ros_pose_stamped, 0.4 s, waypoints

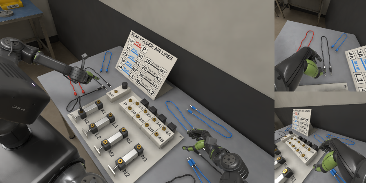R 468 -332 158, -11 67 -73, 99 17 1, 60, tips 15 10 125, 21 84 125, 4 85 125, -12 85 122, -28 87 110. L 529 319 96, 72 -23 -66, 2 -94 34, 14, tips 15 -26 125, 15 -67 125, 6 -43 74, -10 -40 66, -21 -39 59. Base. Camera 15 -362 826, 58 40 -71, 61 -79 6
right_pose: {position: {x: 0.4684, y: -0.3324, z: 0.1584}, orientation: {x: -0.599, y: -0.712, z: -0.239, w: 0.278}}
right_gripper: {position: 0.0597}
right_thumb: {thumb_x: 0.0150, thumb_y: 0.0097, thumb_z: 0.1246}
right_index: {index_x: 0.0208, index_y: 0.0844, index_z: 0.1254}
right_middle: {middle_x: 0.0041, middle_y: 0.0845, middle_z: 0.1253}
right_ring: {ring_x: -0.0124, ring_y: 0.0852, ring_z: 0.1216}
right_little: {little_x: -0.0279, little_y: 0.0869, little_z: 0.1096}
left_pose: {position: {x: 0.5294, y: 0.3189, z: 0.0964}, orientation: {x: 0.908, y: 0.075, z: 0.381, w: 0.156}}
left_gripper: {position: 0.0144}
left_thumb: {thumb_x: 0.0151, thumb_y: -0.0259, thumb_z: 0.1246}
left_index: {index_x: 0.0155, index_y: -0.0673, index_z: 0.1251}
left_middle: {middle_x: 0.0064, middle_y: -0.0434, middle_z: 0.0744}
left_ring: {ring_x: -0.0102, ring_y: -0.0403, ring_z: 0.0662}
left_little: {little_x: -0.0213, little_y: -0.0392, little_z: 0.0593}
base: {forward: 0.0000, left: 0.0000, turn_left: 0.000}

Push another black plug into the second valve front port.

right_pose: {position: {x: 0.4681, y: -0.3324, z: 0.1583}, orientation: {x: -0.599, y: -0.712, z: -0.239, w: 0.278}}
right_gripper: {position: 0.0599}
right_thumb: {thumb_x: 0.0152, thumb_y: 0.0096, thumb_z: 0.1246}
right_index: {index_x: 0.0208, index_y: 0.0841, index_z: 0.1254}
right_middle: {middle_x: 0.0040, middle_y: 0.0855, middle_z: 0.1253}
right_ring: {ring_x: -0.0125, ring_y: 0.0853, ring_z: 0.1216}
left_pose: {position: {x: 0.5343, y: 0.3126, z: 0.0884}, orientation: {x: 0.936, y: -0.037, z: 0.340, w: 0.080}}
left_gripper: {position: 0.0141}
left_thumb: {thumb_x: 0.0152, thumb_y: -0.0262, thumb_z: 0.1238}
left_index: {index_x: 0.0154, index_y: -0.0674, index_z: 0.1252}
left_middle: {middle_x: 0.0063, middle_y: -0.0434, middle_z: 0.0743}
left_ring: {ring_x: -0.0103, ring_y: -0.0398, ring_z: 0.0658}
left_little: {little_x: -0.0215, little_y: -0.0397, little_z: 0.0588}
